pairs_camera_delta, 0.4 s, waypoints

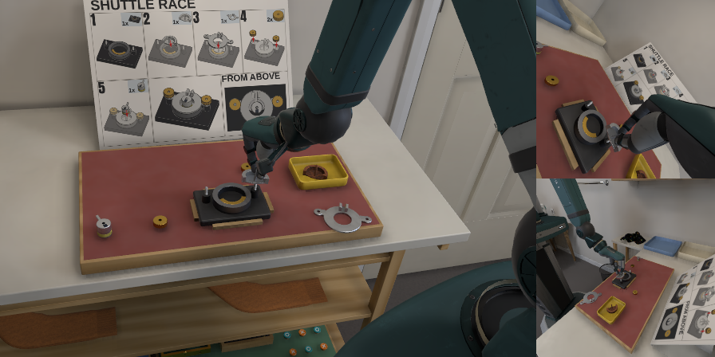R -16 -15 954, -7 66 75, -55 -65 52, 0, tips 15 41 124, 17 56 126, 6 44 68. Base. Camera 689, 9 -78 -62

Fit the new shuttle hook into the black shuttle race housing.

position x=-33 y=+4 z=-5 rotation rx=+0.2 ry=-2.8 rz=-1.8 grip=+1 thumb thumb_x=+1 thumb_y=+4 thumb_z=-1 index index_x=+1 index_y=-4 index_z=-2 middle middle_x=+0 middle_y=+0 middle_z=-1 | base forward=+0 left=+0 turn_left=+0.0
